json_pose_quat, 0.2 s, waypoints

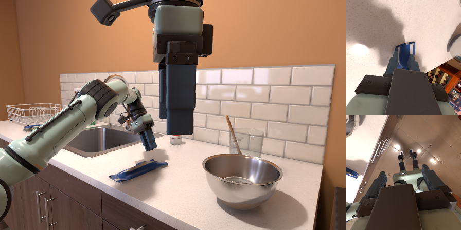R 297 25 273, 0 0 -100, 0 -100 0, 94. L 284 572 62, 33 -37 -87, 43 -76 48, 28. Camera 258 -250 317, 14 98 -15, 99 -14 1
{"right": {"position": [0.297, 0.025, 0.273], "rotation": [0.000, 1.000, 0.000, 0.000], "gripper": 0.094}, "left": {"position": [0.284, 0.572, 0.062], "rotation": [0.229, 0.932, 0.256, 0.113], "gripper": 0.028}}

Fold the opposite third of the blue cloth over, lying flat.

{"right": {"position": [0.297, 0.024, 0.273]}, "left": {"position": [0.242, 0.547, 0.077], "rotation": [0.209, 0.921, 0.317, 0.089]}}
